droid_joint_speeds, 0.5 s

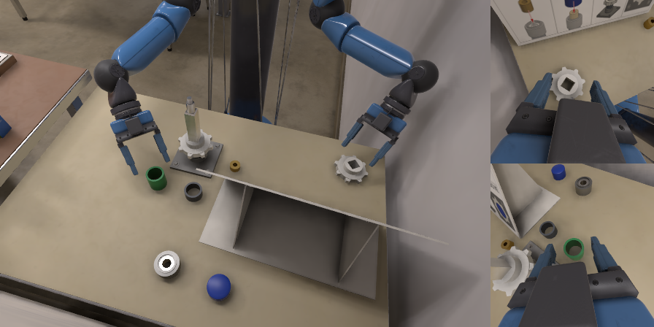R joints 23 -10 99 45 -64 -66, 494 -236 78, 64 41 -64, 54 -84 0, 70. L joints 38 -10 105 37 -89 -79, 413 304 81, 44 -41 -79, -68 -74 0, 77. Torso joints 743. Base. Camera 886 -16 689, -56 2 -83, -5 100 6

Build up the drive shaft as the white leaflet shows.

[0.00, 0.00, 0.00, 0.00, 0.00, 0.00, 0.25, -0.01, 0.02, -0.11, -0.01, 0.08, -0.03, 0.19, 0.000, 0.000, 0.000, 0.000]
